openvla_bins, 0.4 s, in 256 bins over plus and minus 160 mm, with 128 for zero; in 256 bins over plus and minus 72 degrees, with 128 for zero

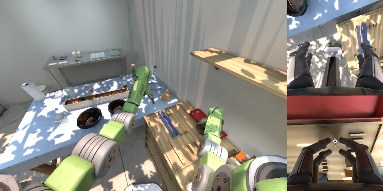R 494 302 821, 0 73 69, 39 63 -67, 19, tips 19 -18 147, 18 18 146, -18 18 146, -18 -18 147. L 2 46 756, 0 73 68, 100 -4 4, 126, tips 18 74 147, 18 -74 147, -18 -74 147, -18 74 147. Base. Camera 838, 0 -73 -69

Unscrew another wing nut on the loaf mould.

128 121 121 128 139 138 89 128 116 128 128 140 128 128 140 128 128 116 128 128 128 128 128 128 128 255 128 128 128 128 128 128 128 128 128 128 128 128 128 128 128
